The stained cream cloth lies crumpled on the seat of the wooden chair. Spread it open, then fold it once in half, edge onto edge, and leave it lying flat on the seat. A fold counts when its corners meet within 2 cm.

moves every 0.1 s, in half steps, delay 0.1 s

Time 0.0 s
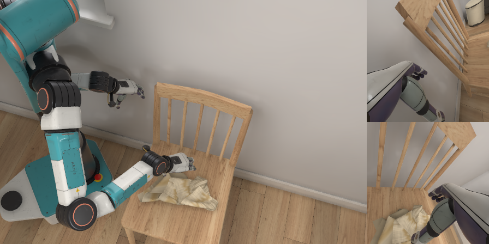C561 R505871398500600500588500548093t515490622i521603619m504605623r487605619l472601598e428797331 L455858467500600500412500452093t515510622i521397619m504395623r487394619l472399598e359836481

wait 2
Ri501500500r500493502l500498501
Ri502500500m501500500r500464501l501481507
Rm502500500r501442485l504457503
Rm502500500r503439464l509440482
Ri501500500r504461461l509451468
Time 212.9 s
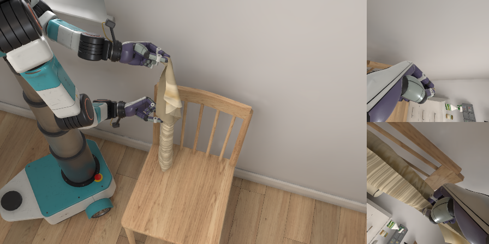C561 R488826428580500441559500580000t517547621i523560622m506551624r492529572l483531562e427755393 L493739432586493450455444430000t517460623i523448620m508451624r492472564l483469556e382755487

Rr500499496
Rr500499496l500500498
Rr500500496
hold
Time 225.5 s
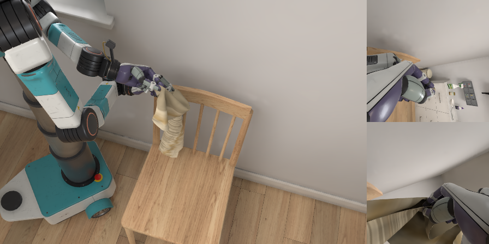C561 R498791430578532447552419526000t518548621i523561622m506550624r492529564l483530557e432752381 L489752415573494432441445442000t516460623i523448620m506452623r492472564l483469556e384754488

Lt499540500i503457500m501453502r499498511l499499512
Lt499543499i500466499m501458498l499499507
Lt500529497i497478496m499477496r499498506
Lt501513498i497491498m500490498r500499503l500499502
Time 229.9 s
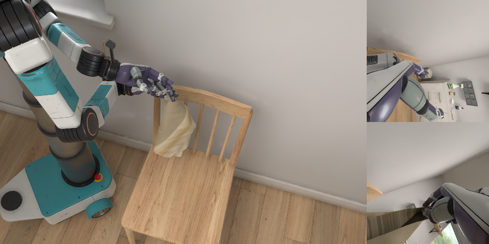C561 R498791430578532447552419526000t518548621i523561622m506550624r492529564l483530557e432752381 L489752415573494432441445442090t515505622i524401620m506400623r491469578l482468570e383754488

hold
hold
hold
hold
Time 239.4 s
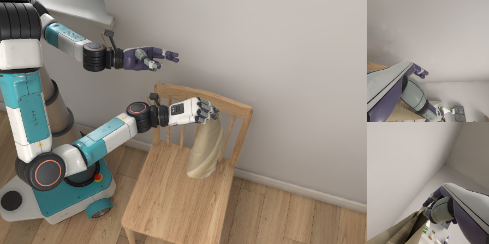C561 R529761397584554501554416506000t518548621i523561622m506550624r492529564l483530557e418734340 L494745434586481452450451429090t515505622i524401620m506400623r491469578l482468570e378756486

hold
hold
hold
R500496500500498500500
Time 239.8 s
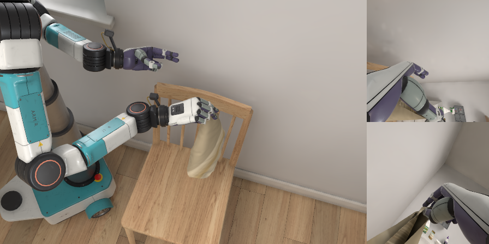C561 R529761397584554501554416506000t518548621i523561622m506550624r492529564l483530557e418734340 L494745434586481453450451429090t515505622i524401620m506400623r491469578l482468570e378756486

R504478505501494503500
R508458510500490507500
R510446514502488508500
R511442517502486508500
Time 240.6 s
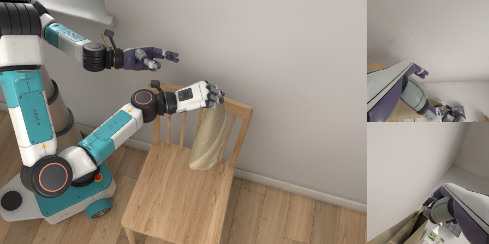C561 R533743402578561513560421514000t518548621i523561622m506550624r492529564l483530557e428720330 L494745434586481452450451429090t515505622i524401620m506400623r491469578l482468570e378755486

R511442517500486507500e546428475
R511446517500488507500
R508456513500490507500
R506464509501492506500
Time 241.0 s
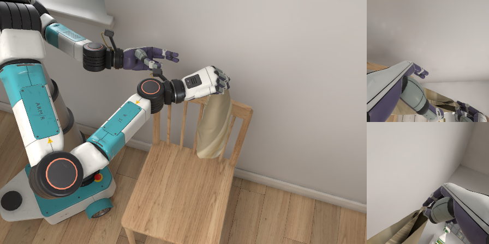C561 R535731406572566522563425521000t518548621i523561622m506550624r492529564l483530557e438704324 L494745434586481452450451429090t515505622i524401620m506400623r491469578l482468570e378755486

R502480504501496503500
R499492502500498500500
hold
L500500500
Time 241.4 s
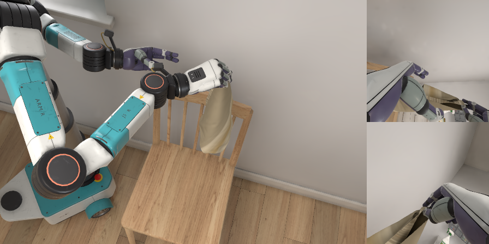C561 R536726407569568525564427523000t518548621i523561622m506550624r492529564l483530557e440698323 L494745434586481452450451429090t515505622i524401620m506400623r491469578l482468570e378755486

L500500500
hold
R498498499
L500502500
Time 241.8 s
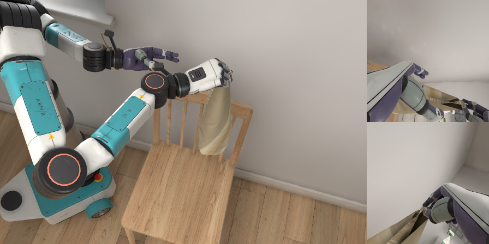C561 R536726407569568525564427523000t518548621i523561622m506550624r492529564l483530557e440698323 L494745434586481453450451429090t515505622i524401620m506400623r491469578l482468570e378755486

Re504498498 L500506500e502508501
L498508499e502512501
R500498500e504502498 L498510499e502514501
Re502504497 L500512500e500514500
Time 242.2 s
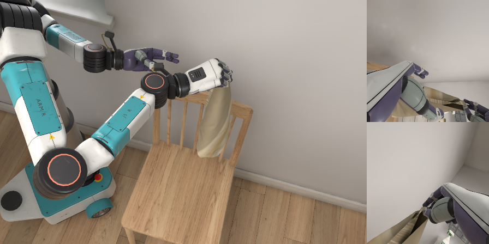C561 R536726407569568525564427523000t518548621i523561622m506550624r492529564l483530557e441698323 L494746434586481453450451429090t515505622i524401620m506400623r491469578l482468570e378757486

Re502506497 L499518502e500518500
Re502508497 L499520502e500522500
Re502510497 L500522500e500524500
Re502514497 L500524500e501526498
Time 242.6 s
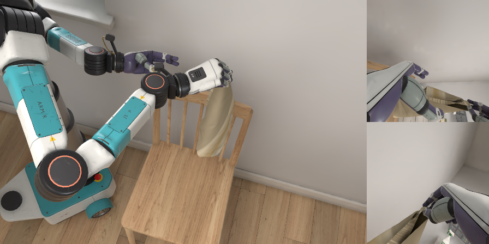C561 R536726407569568525564427523000t518548621i523561622m506550624r492529564l483530557e441700322 L494750434586481452450451429090t515505622i524401620m506400623r491469578l482468570e378761487

Re499516497 L498526499e500528500
Re499518497 L498528499e500530500
Re501520498 L500530500e500532500
Re501522498 L499534502e500534500
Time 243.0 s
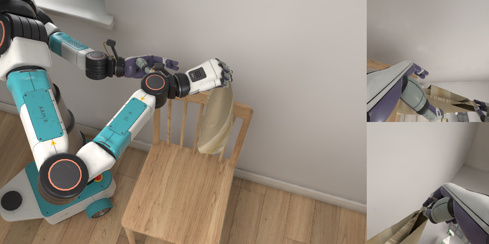C561 R536726407569568525564427523000t518548621i523561622m506550624r492529564l483530557e441703321 L494756434586481452450451429090t515505622i524401620m506400623r491469578l482468570e378767486

Re501526498 L499536502e500536500
Re501528498 L500538500e500538500
Re501528498 L500538500e501540498
R500496500e501530498 L500538500e500540500
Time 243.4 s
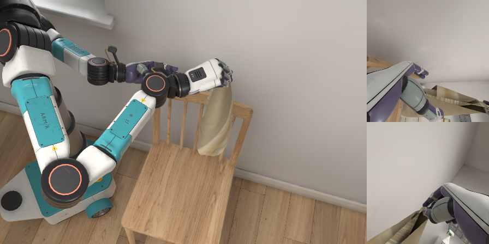C561 R536726407569568525564427523000t518548621i523561622m506550624r492529564l483530557e441709321 L494765434586481452450451429090t515505622i524401620m506400623r491469578l482468570e378775486

Re501532498 L498540499e500540500
Re503532499 L498542499e500540500
Re503532499 L499544502e500540500
Re504532501 L499546502e500540500
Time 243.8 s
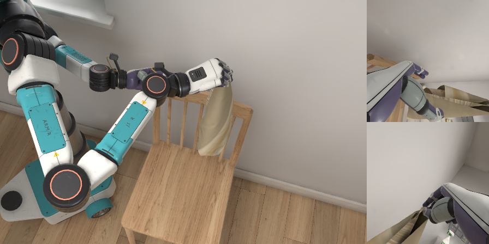C561 R536726407569568525564427523000t518548621i523561622m506550624r492529564l483530557e442715321 L494774434586481453450451429090t515505622i524401620m506400623r491469578l482468570e378784486

Re504532501 L500546500e500540500
Re504532501 L498542499e501540498
Re506532502 L498538499e500540500
Re506532502 L500538500e500540500
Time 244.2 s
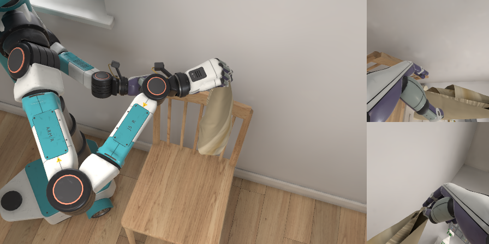C561 R536726407569568525564427523000t518548621i523561622m506550624r492529564l483530557e443723321 L494784434586481453450451429090t515505622i524401620m506400623r491469578l482468570e378793487

Re508530503 L500538500e500540500
Re508530503 L500538500e500540500
Re508532503 L500538500e500540500
Re509532504 L500538500e500540500
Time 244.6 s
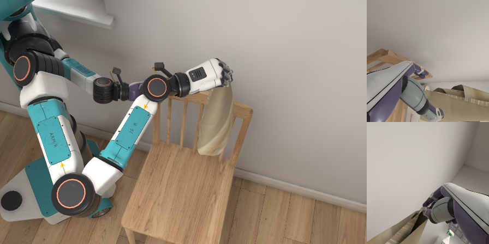C561 R536726407569568525564427523000t518548621i523561622m506550624r492529564l483530557e444729321 L494792434586481452450451429090t515505622i524401620m506400623r491469578l482468570e378802486

Re509530504 L499536502e500540500
Re511530502 L499536502e502540501
Re512530503 L500540500499500502500e502540501
Re514530504 L498540499e500540500
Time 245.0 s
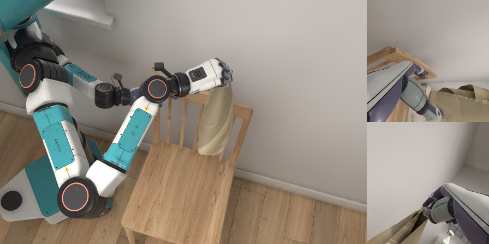C561 R536726407569568525564427523000t518548621i523561622m506550624r492529564l483530557e446736322 L494801434586481453450451429090t515505622i524401620m506400623r491469578l482468570e378810487

Re514530504 L498536499e500540500
Re514530504 L500536500e500540500
Re514530504 L500536500e500540500
R499500502e516528506 L500534500e502540501
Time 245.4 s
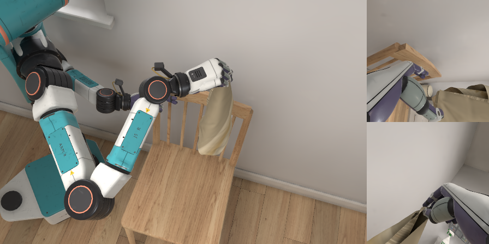C561 R536726407569568525564427523000t518548621i523561622m506550624r492529564l483530557e449743323 L494810434586481453450450429090t515505622i524401620m506400623r491469578l482468570e378819487

R499500502e516528506 L500532500e502540501
Re514528507 L499530502e502540501
Re513524506 L499528502e502536501
Re511520505 L498526499e500530500
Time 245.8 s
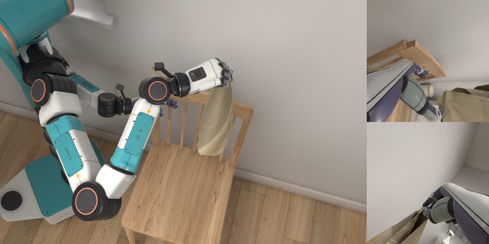C561 R536726407569568525564427523000t518548621i523561622m506550624r492529564l483530557e453749324 L494817434586481453450450429090t515505622i524401620m506400623r491469578l482468570e379828487

Re509516504 L498524499e501524498
Re508514503 L500522500e500522500
Re508512503 L500518500e500520500
R499502502 L500514500e500516500
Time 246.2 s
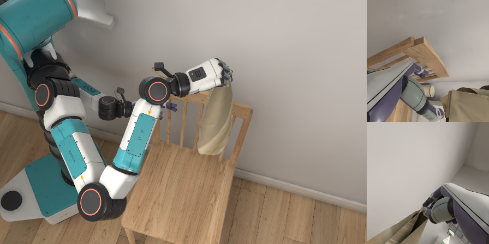C561 R536726407569568525564427523000t518548621i523561622m506550624r492529564l483530557e455753325 L494822434586481453450450429090t515505622i524401620m506400623r491469578l482468570e379834487

L500512500e500512500
L498510499e500510500
L498508499e500508500
L500504500e500506500
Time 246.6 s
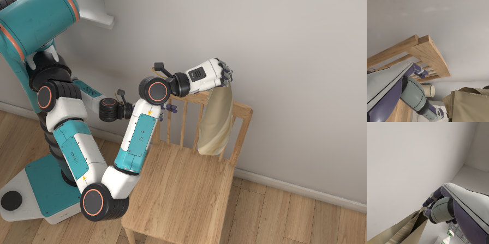C561 R536726407569568525564427523000t518548621i523561622m506550624r492529564l483530557e456755326 L494825434586481453450450429090t515505622i524401620m506400623r491469578l482468570e379837487

Le500502500
hold
hold
R500500500500498500500 L497500501501500498500
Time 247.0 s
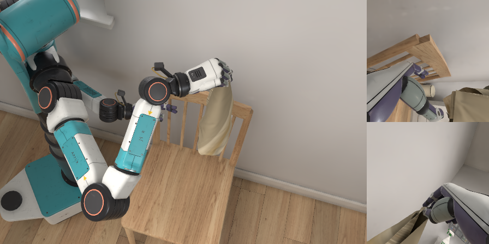C561 R536726407569568525564427523000t518548621i523561622m506550624r492529564l483530557e457755326 L494826434586481453450450429090t515505622i524401620m506400623r491469578l482468570e379838487

R498502499502492504500 L497498498501500496500
R498504499504486505500 L495496497503500492500
R497504501506482506500 L495492497504500491500
R499504502504480508500 L495492497502500489500
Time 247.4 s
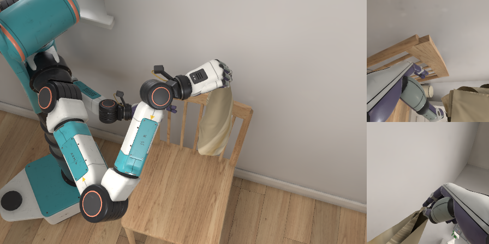C561 R536727407565569531564428527000t518548621i523561622m506550624r492529564l483530557e455756326 L493825433585478452448454428090t515505622i524401620m506400623r491469578l482468570e379838487

R497504501506478509500 L495490497503500488500
R497506501506478509500 L495490497503500488500
R497504501506478509500 L495490497503500488500
R499504502506478509500 L495492497503502488500
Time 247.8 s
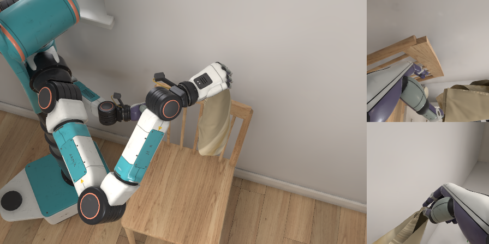C561 R535728408554572544564431534000t518548621i523561622m506550624r492529564l483530557e454758325 L492822432583472452444460427090t515505622i523401620m506400623r491469578l482468570e378838487

R499504502507478507500 L493492496505502489500
R497506501507478507500 L494490494505500489500
R498506499506478509500 L496488495503500488500
R500504500506478509500 L495490497503500488500
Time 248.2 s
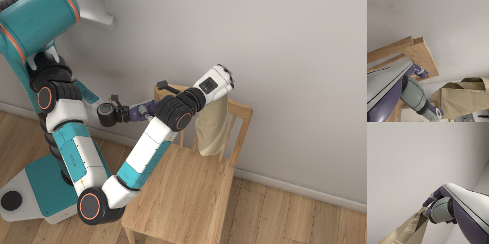C561 R534729409541572555562433541000t518548621i523561622m506550624r492529564l483530557e453759325 L491820431580467450440468426090t515505622i523401620m506400623r491469578l482468570e379838488

R501504503506478509500 L495492497503500488500
R498506503504478508500 L495490497503502488500
R499506502504478508500 L495488497503502488500
R499506502506478509500 L495490497503500488500
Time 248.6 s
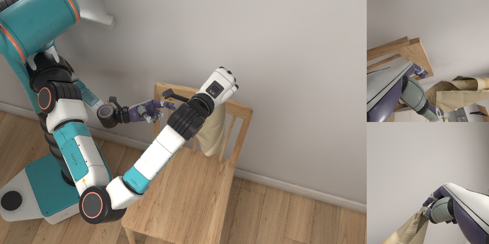C561 R534731410527572564558435549000t518548621i523561622m506550624r492529564l483530557e455759325 L490818430576461448437475426090t515505622i524401620m506400623r491469578l482468570e380838490

R499506502506478509500 L495490497505500489500
R499504502506478509500 L494490494505500489500
R498504503506478509500 L495490497502500489500
R499504502506482506500 L497492498502500489500
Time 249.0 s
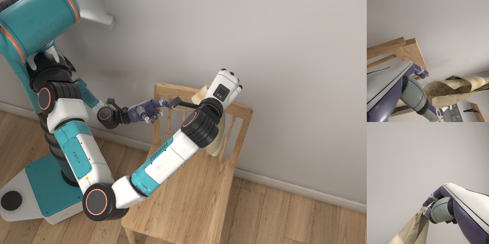C561 R533732410510570571554436556000t518548621i523561622m506550624r492529564l483530557e457757327 L489816429573456447435483425090t515505622i523401620m506400623r491469578l482468570e382837491

R499504502504486505500 L497494498504500491500
R499504502502488504500 L497494498502500494500
R499500502502492504500
L498498499501500498500
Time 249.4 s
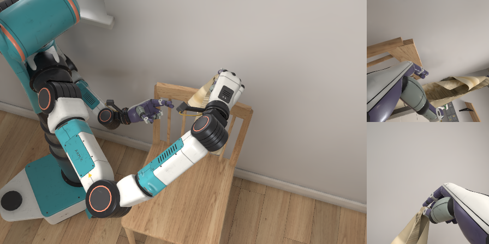C561 R533733411500568573550437559000t518548621i523561622m506550624r492529564l483530557e459755328 L488814429570453446435488425090t515505622i524401620m506400623r491469578l482468570e384837492

R500500500500500500500
hold
hold
hold
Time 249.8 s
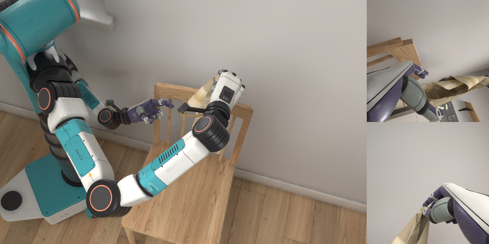C561 R533733411499568573550437559000t518548621i523561622m506550624r492529564l483530557e460754328 L488814429570453446435489425090t515505622i523401620m506400623r491469578l482468570e384837492

R497498501
hold
hold
hold
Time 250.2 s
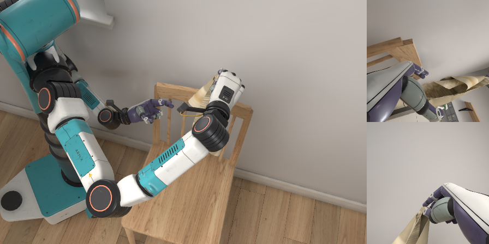C561 R533733411499568573550437559000t518548621i523561622m506550624r492529564l483530557e459754328 L488814429570453446435489425090t515505622i524401620m506400623r491469578l482468570e384837492

hold
hold
hold
hold
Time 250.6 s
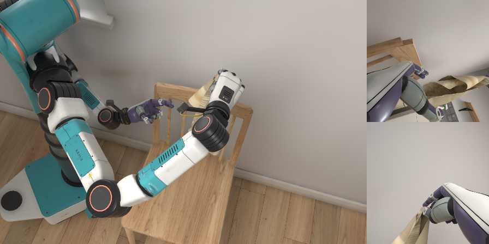C561 R533733411499568573550437559000t518548621i523561622m506550624r492529564l483530557e459754328 L488814429570453446435489425090t515505622i524401620m506400623r491469578l482468570e384837492

hold
hold
hold
hold
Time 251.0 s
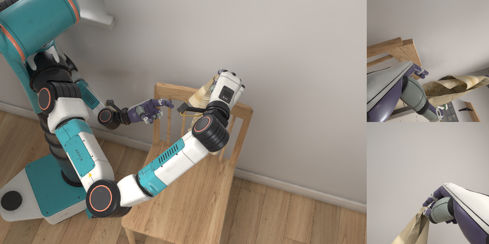C561 R533733411499568573550437559000t518548621i523561622m506550624r492529564l483530557e459754328 L488814429570453446435489425090t515505622i524401620m506400623r491469578l482468570e384837492

hold
hold
hold
hold
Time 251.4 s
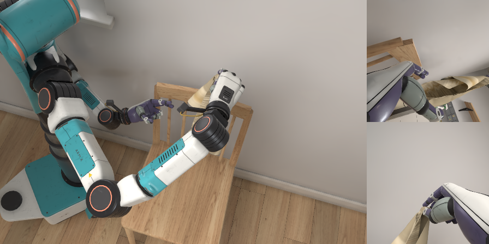C561 R533733411499568573550437559000t518548621i523561622m506550624r492529564l483530557e459754328 L488814429570453446435489425090t515505622i523401620m506400623r491469578l482468570e384837492

hold
hold
hold
hold
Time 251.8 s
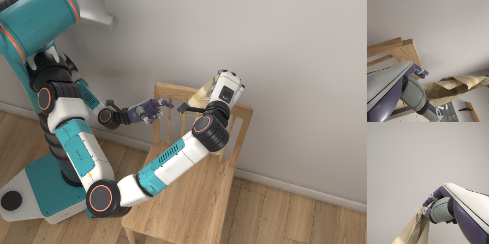C561 R533733411499568573550437559000t518548621i523561622m506550624r492529564l483530557e459754328 L488814429570453446435489425090t515505622i523401620m506400623r491469578l482468570e384837492

hold
hold
hold
hold
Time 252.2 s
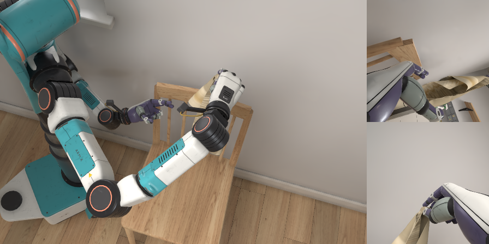C561 R533733411499568573550437559000t518548621i523561622m506550624r492529564l483530557e459754328 L488814429570453446435489425090t515505622i524401620m506400623r491469578l482468570e384837492

hold
hold
hold
hold
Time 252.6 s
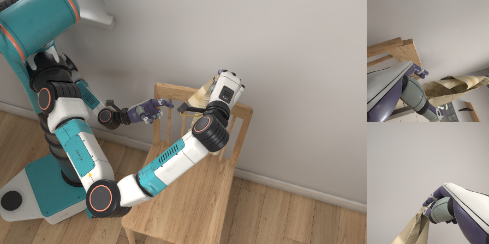C561 R533733411499568573550437559000t518548621i523561622m506550624r492529564l483530557e459754328 L488814429570453446435489425090t515505622i523401620m506400623r491469578l482468570e384837492

hold
hold
hold
hold
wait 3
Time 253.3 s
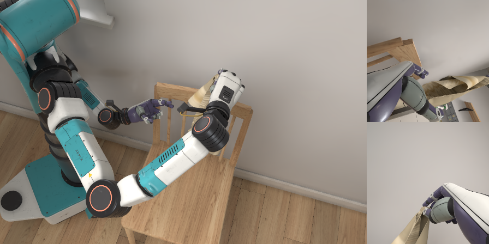C561 R533733411499568573550437559000t518548621i523561622m506550624r492529564l483530557e459754328 L488814429570453446435489425090t515505622i524401620m506400623r491469578l482468570e384837492

hold
hold
hold
hold
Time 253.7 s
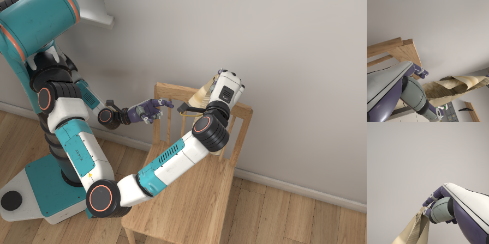C561 R533733411499568573550437559000t518548621i523561622m506550624r492529564l483530557e459754328 L488814429570453446435489425090t515505622i523401620m506400623r491469578l482468570e384837492

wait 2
R488498507 Li500501501m500501500
R476498515 Lt500497500i500505502m500505500
R470498516 Lt500493500i500508502m500508500
R469500518 Lt500490500i500510502m500510500
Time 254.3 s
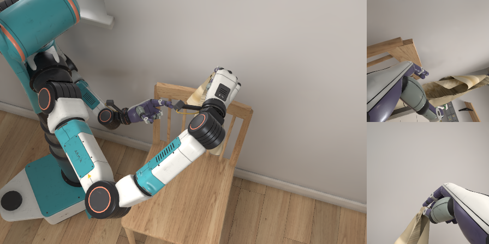C561 R529733413500568573550437559000t518548621i523561622m506550624r492529564l483530557e459756327 L488814429570453446435489425085t515504622i523404621m506403623r491469578l482468570e384837492

R468500519 Lt500490500i500505501m500504500
R466498518 Lt500497500i500504501m500505500
R465498520 Lt500498499
R465498520 Lt500499500
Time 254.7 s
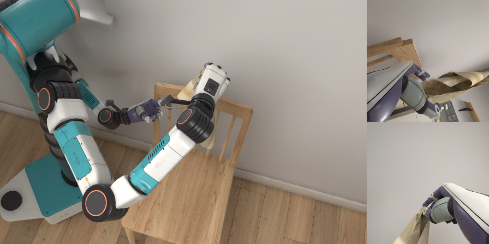C561 R522733417500568573550437559000t518548621i523561622m506550624r492529564l483530557e456758326 L488814429570453446435489425069t515495622i523411623m506410623r491469578l482468570e384837492

R465498520e491504496 Lt500499500i500499500m500500499
R465498520e491502496 Lt500497500i500502500m500503500r500500499l501500500
R467500521e492502497 Lt499500500i500499500m500501500
R468500519 Lt500498500m500502500
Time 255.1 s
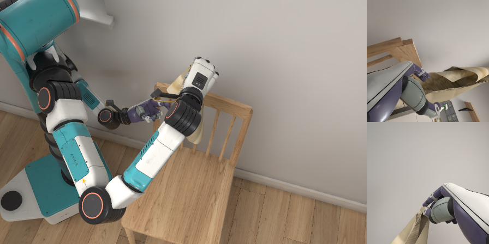C561 R515732421500568573550437559000t518548621i523561622m506550624r492529564l483530557e454760325 L488814429570453446435489425064t516492622i523413623m506413623r491469578l482468570e384837492

R471498519 Lt499500500i500499500m500499500l500500501
R472498517 Li500501500
R474500517
R478498514
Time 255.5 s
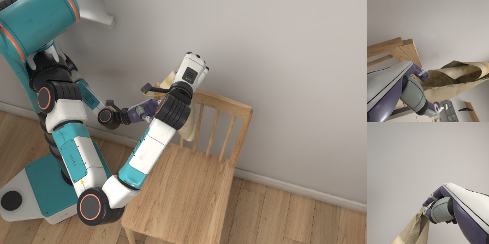C561 R508733425500568573550437559000t518548621i523561622m506550624r492529564l483530557e453761325 L488814429570453446435489425064t515492622i523412623m506413623r491469578l482468570e384836492

R481498514
R481498514
R482498512
R484500509
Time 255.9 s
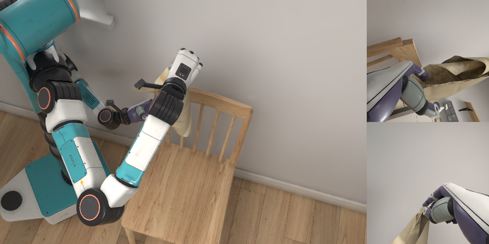C561 R504732428500568573550437559000t518548621i523561622m506550624r492529564l483530557e453761325 L488814429570453446435489425064t515492622i523413623m506413623r491469578l482468570e384836492

R487500508
R490498508
hold
hold
